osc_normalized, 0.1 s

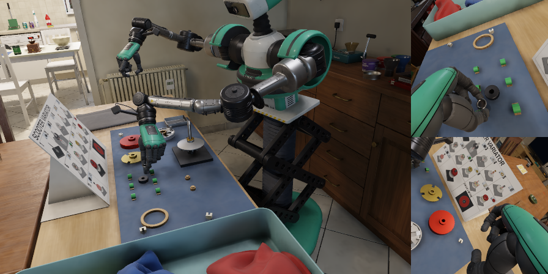R 490 -333 263, 0 0 -100, 94 35 0, 20, tips 16 22 107, 17 71 107, 6 43 74, -10 40 66, -22 39 59. L 618 32 53, 25 0 -97, -1 -100 0, 5, tips 15 -33 124, 15 -62 125, 7 -44 70, -10 -40 62, -21 -39 56. Base. Camera 913 922 572, -47 -78 -43, -84 54 -6

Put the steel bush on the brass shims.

[0.000, 0.000, 0.000, 0.000, 0.000, 0.000, 0.58, 0.000, 0.000, 0.000, 0.000, 0.000, 0.000, 0.000, 0.000, 0.000, 0.000, 0.000, 0.000, 0.000, 0.000, 0.000, -0.044, -0.008, 0.107, -0.007, 0.002, -0.060, 1.00, 0.005, -0.008, -0.004, 0.006, 0.010, -0.002, 0.000, 0.000, 0.000, 0.000, 0.000, -0.009, -0.001, -0.001, -0.007, 0.000, 0.000, 0.000]
